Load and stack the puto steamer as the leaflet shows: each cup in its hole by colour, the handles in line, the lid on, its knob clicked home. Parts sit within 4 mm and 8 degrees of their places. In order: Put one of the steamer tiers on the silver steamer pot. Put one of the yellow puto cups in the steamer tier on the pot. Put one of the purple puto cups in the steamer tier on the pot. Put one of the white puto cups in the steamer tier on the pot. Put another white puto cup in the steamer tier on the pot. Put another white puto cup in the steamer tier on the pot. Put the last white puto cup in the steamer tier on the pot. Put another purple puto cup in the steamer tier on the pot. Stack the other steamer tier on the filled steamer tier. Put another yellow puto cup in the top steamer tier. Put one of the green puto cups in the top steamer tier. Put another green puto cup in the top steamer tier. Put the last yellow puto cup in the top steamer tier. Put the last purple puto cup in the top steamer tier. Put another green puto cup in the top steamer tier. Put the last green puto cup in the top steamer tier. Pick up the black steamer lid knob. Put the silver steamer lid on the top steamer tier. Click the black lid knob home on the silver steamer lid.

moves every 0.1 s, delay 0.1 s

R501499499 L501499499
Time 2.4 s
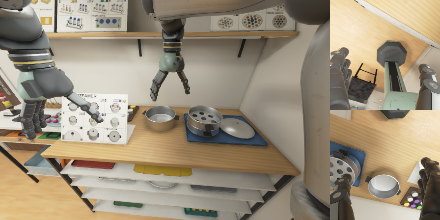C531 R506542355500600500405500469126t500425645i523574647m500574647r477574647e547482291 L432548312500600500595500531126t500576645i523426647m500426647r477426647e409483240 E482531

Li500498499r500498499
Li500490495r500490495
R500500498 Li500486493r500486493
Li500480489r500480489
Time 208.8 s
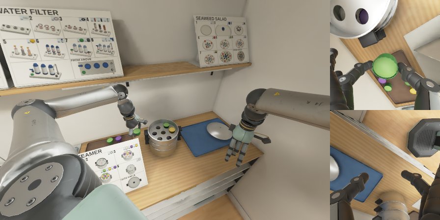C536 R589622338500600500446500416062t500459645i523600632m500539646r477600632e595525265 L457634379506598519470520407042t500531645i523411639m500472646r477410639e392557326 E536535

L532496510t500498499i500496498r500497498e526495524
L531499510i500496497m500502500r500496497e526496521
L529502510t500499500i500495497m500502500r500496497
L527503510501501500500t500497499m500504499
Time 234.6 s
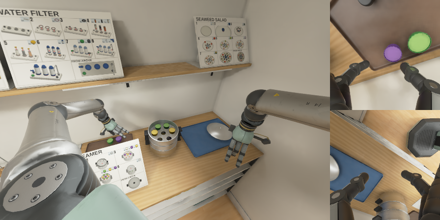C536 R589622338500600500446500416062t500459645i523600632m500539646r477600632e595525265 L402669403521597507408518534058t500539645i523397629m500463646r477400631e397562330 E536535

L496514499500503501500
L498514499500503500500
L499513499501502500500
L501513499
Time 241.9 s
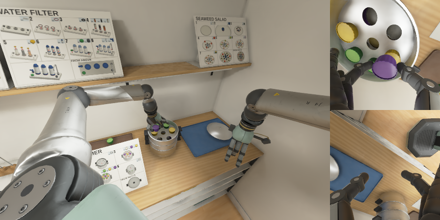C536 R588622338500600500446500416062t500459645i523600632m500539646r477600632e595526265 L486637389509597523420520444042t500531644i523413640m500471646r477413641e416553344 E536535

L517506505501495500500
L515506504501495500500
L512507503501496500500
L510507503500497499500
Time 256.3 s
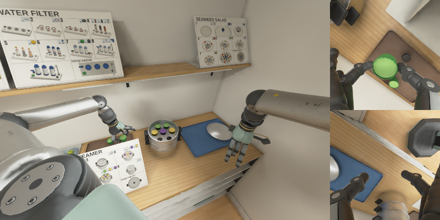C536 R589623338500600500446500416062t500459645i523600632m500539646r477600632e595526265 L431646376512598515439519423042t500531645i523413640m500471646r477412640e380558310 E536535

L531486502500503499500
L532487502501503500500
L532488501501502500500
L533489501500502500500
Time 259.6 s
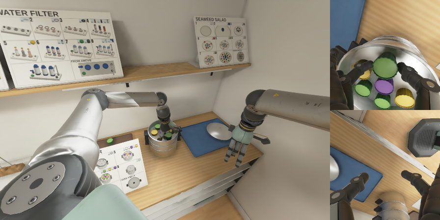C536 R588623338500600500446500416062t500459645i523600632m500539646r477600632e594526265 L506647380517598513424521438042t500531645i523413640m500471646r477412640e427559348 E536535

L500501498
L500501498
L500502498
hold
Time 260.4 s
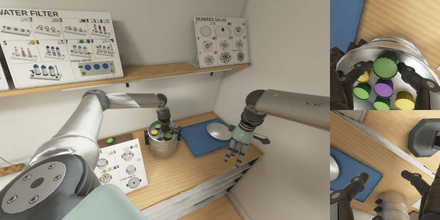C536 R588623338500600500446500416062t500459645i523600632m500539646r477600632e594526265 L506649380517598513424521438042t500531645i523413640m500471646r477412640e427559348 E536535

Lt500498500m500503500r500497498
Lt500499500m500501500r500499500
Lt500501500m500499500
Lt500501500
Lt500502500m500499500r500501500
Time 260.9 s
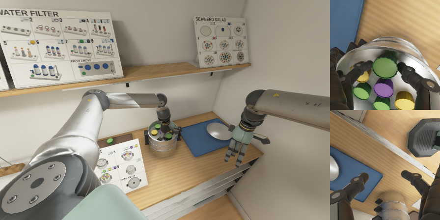C536 R588623338500600500446500416062t500459645i523600632m500539646r477600632e594526265 L506649380517598513424521438045t500532645i523413640m500470647r477411640e427559348 E536535

Lm500499500r500502501
Lt500505500m500496500r500503502
Lt500504500
Lt500503500i500493495m500496500r500493496
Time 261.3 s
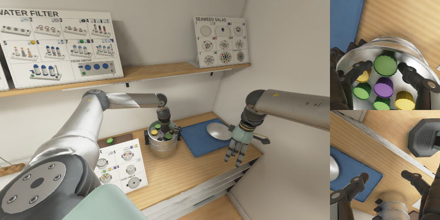C536 R588623338500600500446500416062t500459645i523600632m500539646r477600632e594526265 L506649380517598513424521438052t500536645i523412640m500467647r477414642e427559348 E536535

Li500490493r500489492
Li500490493r500490493
Li500493495r500491493
Li500494496r500493494
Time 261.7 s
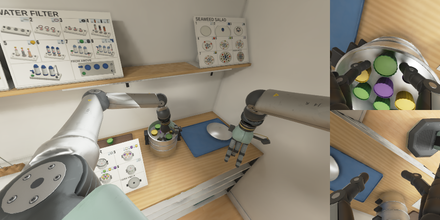C536 R588623338500600500446500416062t500459645i523600632m500539646r477600632e594526265 L506649380517598513424521438054t500537645i523402632m500465647r477402633e427559348 E536535

Li500495496
Lr500497497
Lr500496497
hold
L500498498t500503500m500497500r500497497
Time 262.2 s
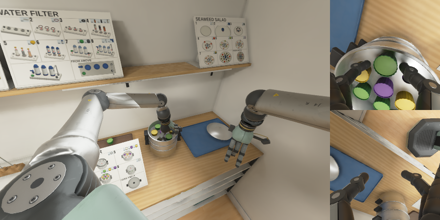C536 R588623338500600500446500416062t500459645i523600632m500539646r477600632e594526265 L506649380517598513424521438054t500537645i523397629m500465647r477398630e427559348 E536535

L500496498r500499499
L500493498t500502500m500498500
L500491498
L499489498
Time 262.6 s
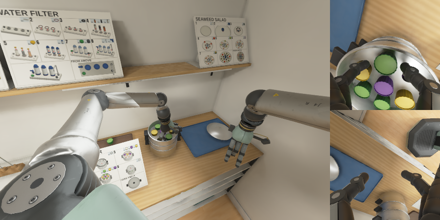C536 R588623338500600500446500416062t500459645i523600632m500539646r477600632e594526265 L506646380517598513424521438058t500539645i523397629m500463647r477397629e427559348 E536535

L499488498
L499488497500501500500
L498488497
L497489498500502500500
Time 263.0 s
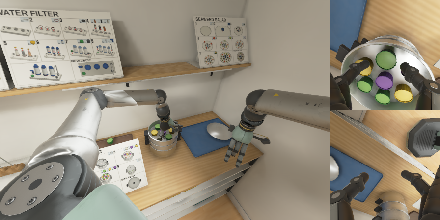C536 R588623338500600500446500416062t500459645i523600632m500539646r477600632e594526265 L505642380517598513424521439058t500539645i523397629m500463647r477397629e425557347 E536535

L495490498
L492491498500502500500
L488492498500503501500
L484494498501504501500
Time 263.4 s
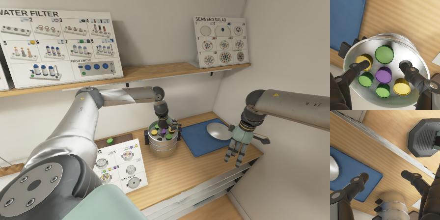C536 R588623338500600500446500416062t500459645i523600632m500539646r477600632e594526265 L502638379517598512421521442058t500539645i523397629m500463647r477397629e422556346 E536535

L480495498501504500500
L477496499500505500500
L474497499500506501500
L471498499501506501500
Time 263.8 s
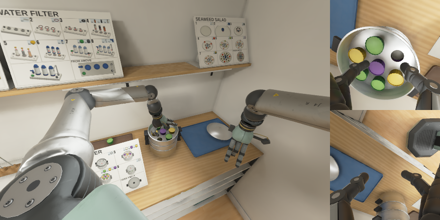C536 R588623338500600500446500416062t500459645i523600632m500539646r477600632e595526265 L492637380517598511417521448058t500539645i523397629m500463647r477397629e413556342 E536535

L470499499501506501500
L468501500501507501500
L467502500501507501500
L466503500501507501500
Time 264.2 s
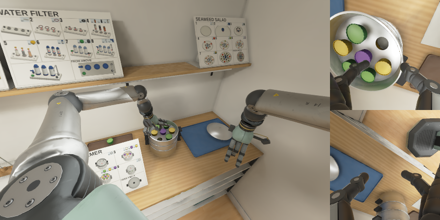C536 R588623338499600500446500416062t500459645i523600632m500539646r477600632e595526265 L478638380517598511412521457058t500539645i523397629m500463647r477397629e403556336 E536535

L465504501501507501500
L465505501501507501500
L464505501501508501500
L463506502501508501500
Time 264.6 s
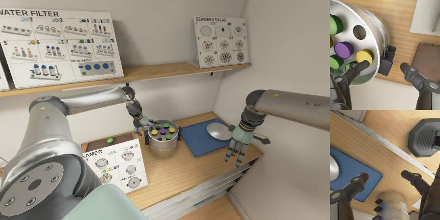C536 R589623338499600500446500416062t500459645i523600632m500539646r477600632e595526265 L462640381517598511407520468058t500539645i523397629m500463647r477397629e394557328 E536535

L462509502502508501500
L462510502502508501500
L462509503501509501500
L462509503501509501500e490504487
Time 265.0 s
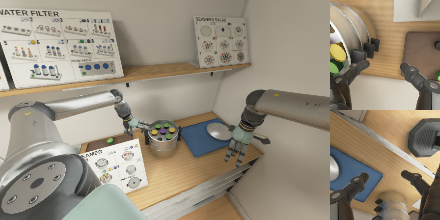C536 R589623338500600501446500416062t500459645i523600632m500539646r477600632e595526265 L446645383518598510404519481058t500539645i523397629m500463647r477397629e387558321 E536535

L461510504502509501500e490505488
L461510506502509501500e492503490
Re498502502 L462510507502509501500e495501493
L462511506502509501500
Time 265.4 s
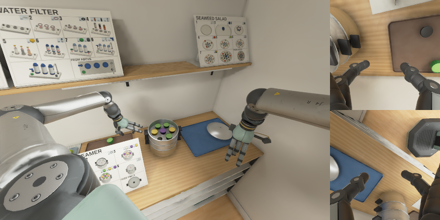C536 R589622338500600501446500416062t500459645i523600632m500539646r477600632e595525265 L429648386518598510402518495058t500539645i523397629m500463647r477397629e383558315 E536535

L464510507502509500500
L465511506501509500500
L466512506501509501500
L467513507502509501500
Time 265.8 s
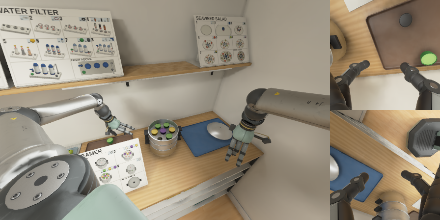C536 R589622338500600501446500416062t500459645i523600632m500539646r477600632e595525265 L413654389519598509402518509058t500539645i523397629m500463647r477397629e382558314 E536535

L469512508502509500500
L471511507501509500500
L472511507501508501500
L473510507501507501500
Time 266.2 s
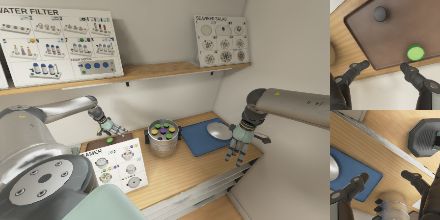C536 R589622338500600500446500416062t500459645i523600632m500539646r477600632e595525265 L399660394520598508404518524058t500539645i523397629m500463647r477397629e385559318 E536535

L476510506501507500500
L478511505501507500500
L480513505501507501500e516505517
L484513505501506501500e517505518
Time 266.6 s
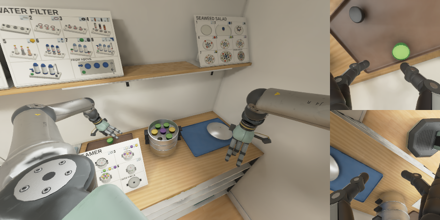C536 R589622338500600501446500416062t500459645i523600632m500539646r477600632e595525265 L390666396521598506407518533058t500539645i523397629m500463647r477397629e390562324 E536535

L487511505501504500500
L490512502501503500500
L494513500500503500500
L497513499
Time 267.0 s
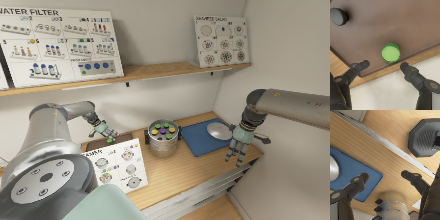C536 R589622338500600500446500416062t500459645i523600632m500539646r477600632e595526265 L386672398522597505409518538058t500539645i523397629m500463647r477397629e395565329 E536535

L499512499501501501500
L500512498501501501500
L501513497
L500513498
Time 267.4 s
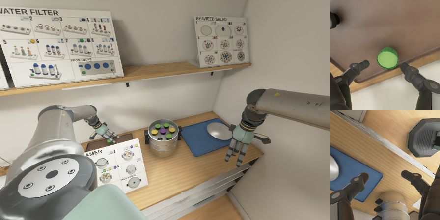C536 R589622338500600501446500416062t500459645i523600632m500539646r477600632e595526265 L385678398521598505410517540058t500539645i523397629m500463647r477397629e398568330 E536535

L500511498
L501509498
L501505498
L501502498
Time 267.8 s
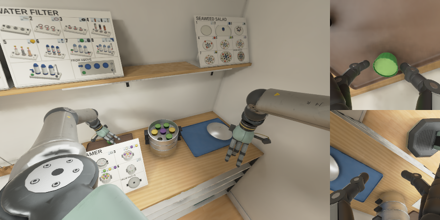C536 R589622338500600500446500416062t500459645i523600632m500539646r477600632e595526265 L385683398521598505410517539058t500539645i523397629m500463647r477397629e399571331 E536535

hold
L500499498
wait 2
Lt500497500m500503500
Lt500495500m500505500
hold
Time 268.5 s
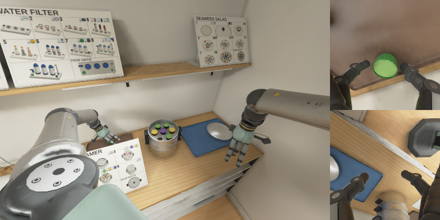C536 R589622338500600500446500416062t500459645i523600632m500539646r477600632e595526265 L385683398521598506410517539054t500537645i523397629m500465647r477397629e399571331 E536535

Lt500495500m500505500
Lt500498500m500501500
Lt500496499i500502502m500506499r500502502
Lt500499500i500500501m500501500r500501500
Lt500498500m500502500
Lt500496499i500502502m500506499r500503502
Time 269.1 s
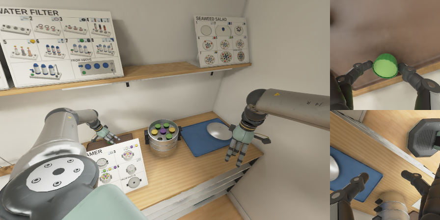C536 R589622338500600500446500416062t500459645i523600632m500539646r477600632e595526265 L385683398521598506410517539045t500533645i523398629m500470646r477399630e399571331 E536535

Li500505504r500504503
Lt500495499i500505504m500506499
Li500505504m500506499r500504504
Li500506504r500504503
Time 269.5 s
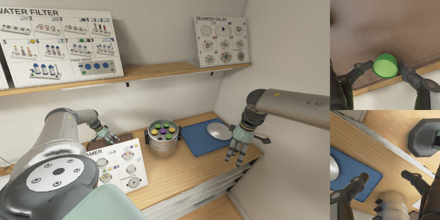C536 R589622338500600500446500416062t500459645i523600632m500539646r477600632e595526265 L385683398521598506410517539043t500531644i523403634m500471646r477403633e399571331 E536535

Li500506504r500506504
Li500505503r500507505
Li500505503
Li500505503r500504503
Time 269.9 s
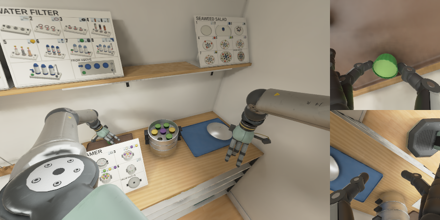C536 R589622338500600500446500416062t500459645i523600632m500539646r477600632e595526265 L385683398521598506410517539043t500531644i523409638m500471646r477409638e399571331 E536535

L501497498r500504502
hold
hold
hold
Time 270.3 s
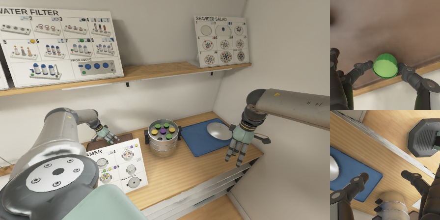C536 R589622338500600500446500416062t500459645i523600632m500539646r477600632e595526265 L385683398521598506410517539043t500531644i523413641m500471646r477413640e399571331 E536535

L501497498
L500495498
L500491498
L500488498
L500486498
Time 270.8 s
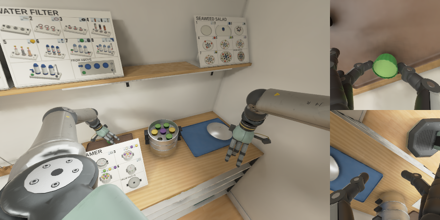C536 R589622338500600500446500416062t500459645i523600632m500539646r477600632e595526265 L385680398521598506410517539043t500531644i523413641m500471646r477413640e398569330 E536535

L501486498
L502485498
L502485497
L503485496
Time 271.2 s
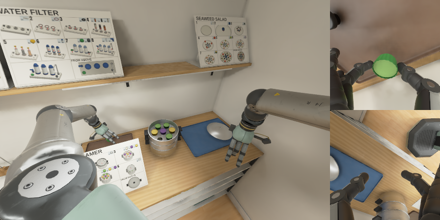C536 R589622338500600500446500416062t500459645i523600632m500539646r477600632e595526265 L385675398521598506410517539043t500531644i523413641m500471646r477413640e396566329 E536535

L504485496500499500500
L507485495
L511485494500499499500
L515485492499498499500
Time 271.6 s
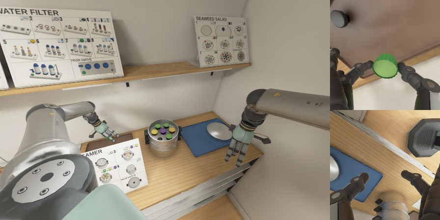C536 R589622338500600500446500416062t500459645i523600632m500539646r477600632e595526265 L388669397521598506409517538043t500531644i523413641m500471646r477413640e392562325 E536535

L517485491499498500500
L520485491500498500500
L522485490500498500500
L525486489500498499500
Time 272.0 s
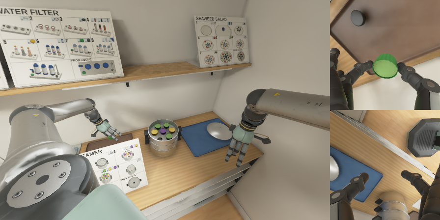C536 R589622338500600500446500416062t500459645i523600632m500539646r477600632e595526265 L397663393521598506408517535043t500531644i523413641m500471646r477413640e386560319 E536535

L527487489500498499500
L528486488500497499500
L529486488500497499500
L530486488499498500500
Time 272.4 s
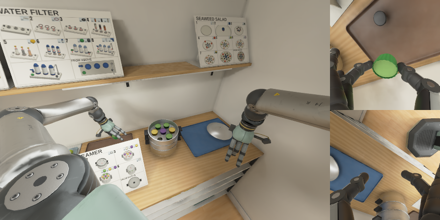C536 R589622338500600500446500416062t500459645i523600632m500539646r477600632e595526265 L409658389522597507407518531043t500531644i523413641m500471646r477413640e382559314 E536535

L531486489499498500500
L531486489500498499500
L531486488500498499500
L532485488500498499500
